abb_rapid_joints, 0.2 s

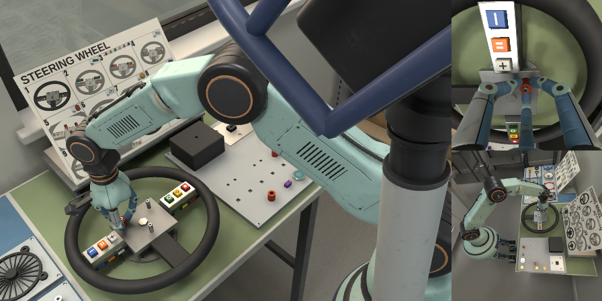R joints -23 39 79 -5 53 61, 525 229 62, 0 -1 -100, 82 -57 1, 15, tips 0 -17 146, 12 6 147, -14 7 146. Torso joints 255. Base. Camera -84 494 823, 51 -53 -68, -75 -66 -5
MoveAbsJ [-23.1,39.3,79.2,-4.7,53.3,60.7], vmax, fine, tool0;
g_MoveTo 14.6;
Set_thumb [0.0,-16.6,146.2];
Set_index [12.3,6.3,146.6];
Set_middle [-13.7,7.2,146.2];
Set_torso [254.7];
Set_base [0.0,0.0,0.0];

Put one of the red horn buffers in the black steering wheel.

MoveAbsJ [-23.1,39.4,79.2,-4.7,53.2,60.7], vmax, fine, tool0;
g_MoveTo 0.0;
Set_thumb [0.0,-16.1,145.7];
Set_index [12.3,6.3,146.1];
Set_middle [-13.2,6.7,145.7];
Set_base [0.0,-0.1,0.0];
